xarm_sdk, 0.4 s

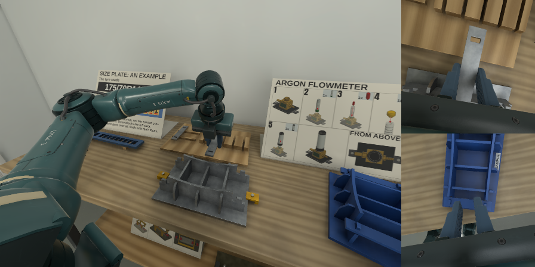R 453 -172 175, 35 10 -93, 27 -96 0, 20. L 494 256 93, 37 11 -92, 27 -96 0, 25. Base. Head 34 28. Camera 105 51 366, 73 49 -48, 56 -83 0
right.set_servo_cartesian([452.9, -171.7, 174.9, -179.7, -21.3, 15.8])
right.set_gripper_position(154)
left.set_servo_cartesian([493.6, 256.4, 93.0, -179.9, -22.6, 15.8])
left.set_gripper_position(196)
base.move(0.0, 0.0, 0.0)
head.move(33.7, 28.5)

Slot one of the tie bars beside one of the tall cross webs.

right.set_servo_cartesian([452.8, -171.9, 175.0, -179.7, -21.3, 15.8])
left.set_servo_cartesian([443.8, 175.9, 92.2, -180.0, -22.4, 15.7])
left.set_gripper_position(0)
base.move(-0.1, 0.0, 0.0)
